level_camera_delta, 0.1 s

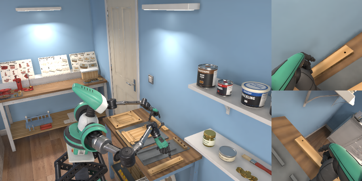R 180 1011 1256, 1 100 7, 69 4 -72, 72, tips 15 -12 123, 15 106 123, 6 44 74, -10 40 66, -21 39 59. L 155 1016 1757, 2 100 1, -89 2 -46, 72, tips 15 12 123, 15 -106 124, 6 -44 74, -10 -40 66, -22 -39 59. Base. Camera 1089, -1 38 93, 100 2 0

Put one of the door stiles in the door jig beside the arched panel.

R505504479497511500499t500500500i501500500m500500500r500500500l500500500 L500500500t500500500i501501500m500500500r500500500l500500500
